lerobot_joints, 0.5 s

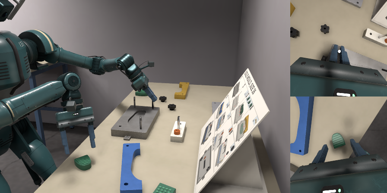R joints 70 27 -74 101 -126 107 107, 494 -133 62, 26 -24 -93, -67 -74 0, 72. L joints 52 51 -47 100 -141 82 53, 584 329 83, 57 17 -80, 28 -96 0, 9. Torso joints 375. Base. Camera 957 -749 484, -34 88 -33, 93 36 -2
{"right_j1.pos": 70.4, "right_j2.pos": 27.3, "right_j3.pos": -73.6, "right_j4.pos": 101.1, "right_j5.pos": -126.0, "right_j6.pos": 107.2, "right_j7.pos": 107.1, "right_grip.pos": 65, "left_j1.pos": 51.8, "left_j2.pos": 50.5, "left_j3.pos": -47.3, "left_j4.pos": 100.1, "left_j5.pos": -140.7, "left_j6.pos": 82.0, "left_j7.pos": 52.8, "left_grip.pos": 8, "t1.pos": 375.2, "forward.pos": 0.0, "left.pos": 0.0, "turn_left.pos": 0.0}

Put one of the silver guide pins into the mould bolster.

{"right_j1.pos": 70.4, "right_j2.pos": 27.3, "right_j3.pos": -73.6, "right_j4.pos": 101.1, "right_j5.pos": -126.1, "right_j6.pos": 107.2, "right_j7.pos": 107.1, "right_grip.pos": 65, "left_j1.pos": 49.6, "left_j2.pos": 50.4, "left_j3.pos": -48.1, "left_j4.pos": 99.2, "left_j5.pos": -142.5, "left_j6.pos": 79.2, "left_j7.pos": 53.5, "left_grip.pos": 0, "t1.pos": 375.2, "forward.pos": 0.0, "left.pos": 0.0, "turn_left.pos": 0.0}
